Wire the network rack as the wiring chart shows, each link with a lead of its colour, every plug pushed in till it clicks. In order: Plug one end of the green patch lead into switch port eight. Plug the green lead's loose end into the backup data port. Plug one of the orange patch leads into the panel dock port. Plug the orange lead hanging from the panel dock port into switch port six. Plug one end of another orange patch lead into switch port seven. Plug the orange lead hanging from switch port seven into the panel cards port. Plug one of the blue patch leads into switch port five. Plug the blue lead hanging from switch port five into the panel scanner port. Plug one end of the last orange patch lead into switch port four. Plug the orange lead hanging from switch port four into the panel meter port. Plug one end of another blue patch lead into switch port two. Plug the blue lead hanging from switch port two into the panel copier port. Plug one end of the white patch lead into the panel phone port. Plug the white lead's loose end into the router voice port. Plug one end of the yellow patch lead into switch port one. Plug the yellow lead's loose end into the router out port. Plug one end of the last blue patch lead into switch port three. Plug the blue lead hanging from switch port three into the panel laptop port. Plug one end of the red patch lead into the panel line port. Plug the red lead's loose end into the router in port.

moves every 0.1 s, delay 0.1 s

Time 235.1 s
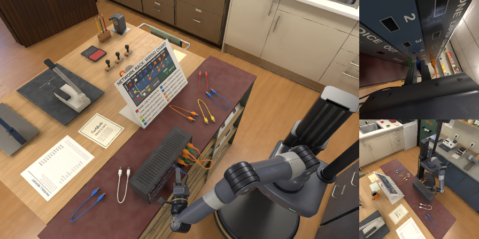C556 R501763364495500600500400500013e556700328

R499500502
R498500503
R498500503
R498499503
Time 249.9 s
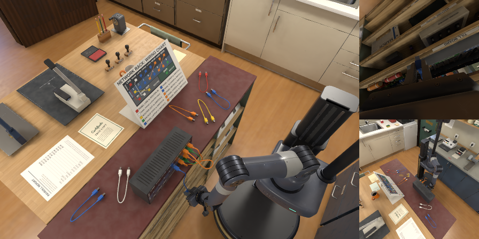C556 R513833362449573545427490432015e551706337

hold
R501497499
R503495498
R506491496
R508487495
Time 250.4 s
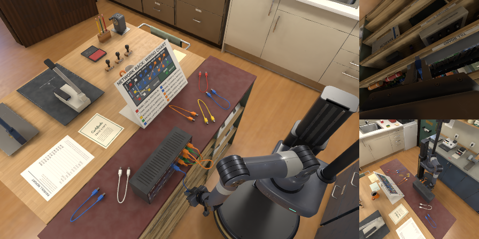C556 R514832361449573545427490432015e551705337

R509484494
R509482494499502501500
R508481495497505503500
R507481496495508505500
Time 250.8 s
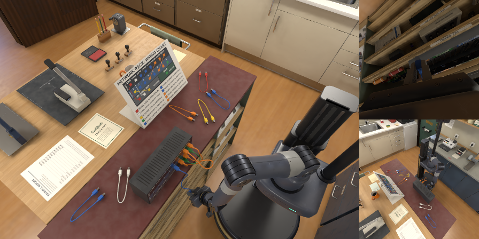C556 R517825358449573545426488434015e554699335

R506481497493511507500
R506480497492512508500
R505481496492513508500
R504482496491513508500
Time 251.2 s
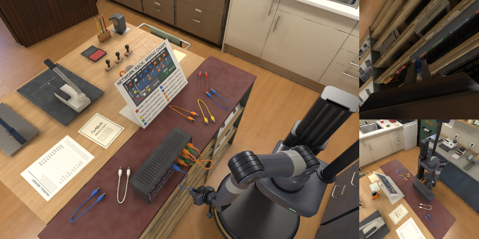C556 R520817357448573545418474449015e559691334

R505482496491513508500
R505481496491513508500
R504480496491513508500
R504481497491513509500
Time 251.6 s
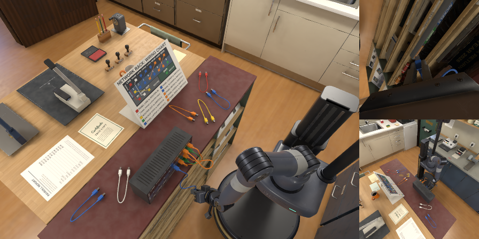C556 R522809355449573546414458470015e564684333

R505481498491513509500
R505481498491512508500
R506481497491512508500
R505483496491512509500
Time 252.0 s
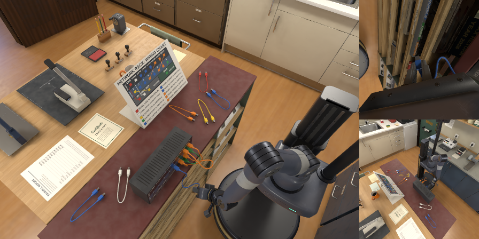C556 R524800353448572545417445493015e570676334

R504483496491512509500
R503483498491512508500
R504482498491512508500
R504482497491511508500
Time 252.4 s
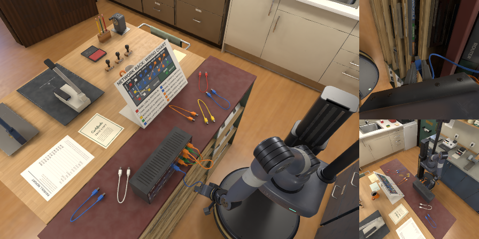C556 R525793352447572545425435516015e576670335

R504483497491511508500
R504483497490511508500
R503484497490511508500
R501484498490512508500
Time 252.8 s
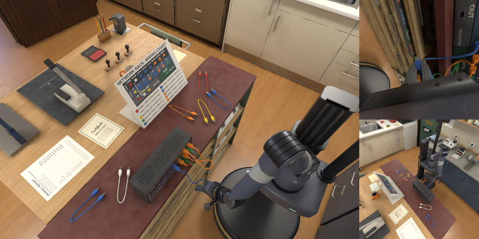C556 R527786350446572543438431537015e583664337

R498484500490512508500
R497485501491511508500
R498491501494507505500
hold
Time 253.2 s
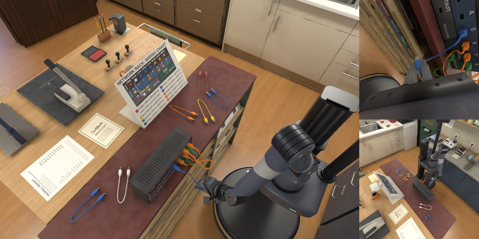C556 R526780350445572543454431556015e588660340

hold
hold
R500493500496505504500
R499487501492510507500
R498484502490512508500
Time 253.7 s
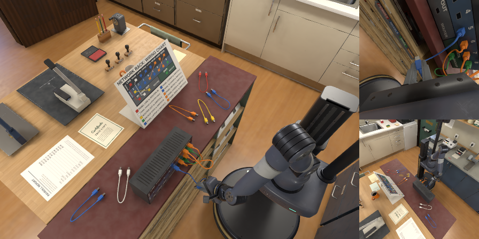C556 R526778350444571542458432559015e590659341

R497484502490512508500
R496484502490512508500
R496485502490512508500
R496485501490512508500
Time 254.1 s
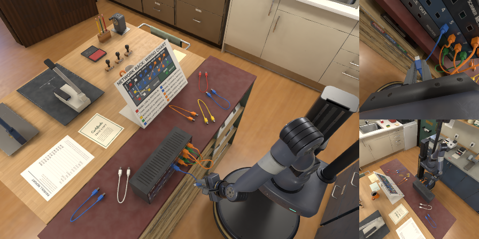C556 R525772351443571542478438575015e595656344

R496485500490512509500
R496484501489512509500
R496484501489512508500
R496484501489512508500
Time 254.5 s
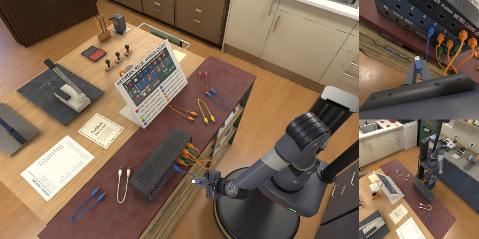C556 R523765351442570541500450586015e599653347

R496484501490511508500
R497484502490511508500
R498484502489512508500
R497486503489512508500
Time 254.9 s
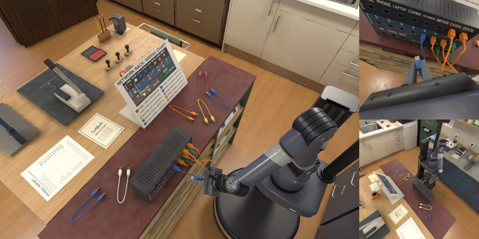C556 R521758351440570540520465592015e604651349

R496488503489512508500
R494489504489512507500
R493491505490512506500
R491495507491511506500
